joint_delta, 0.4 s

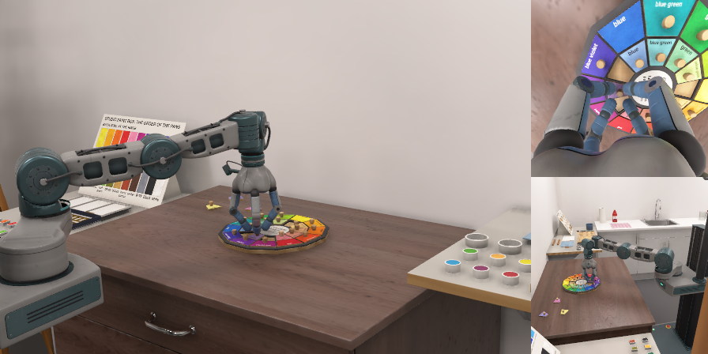R joints -41 75 79 10 -58 90 75, 647 -126 898, 0 -1 -100, 63 -78 0, 24, tips 0 -21 157, 21 0 157, 0 21 157, -21 0 157. Torso joints 597. Base. Camera -853 -1314 1508, 77 59 -25, 60 -80 -5

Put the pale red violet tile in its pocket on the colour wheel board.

R473501452533569453571512t500494501i506500501m500506501r493500501 B500500500
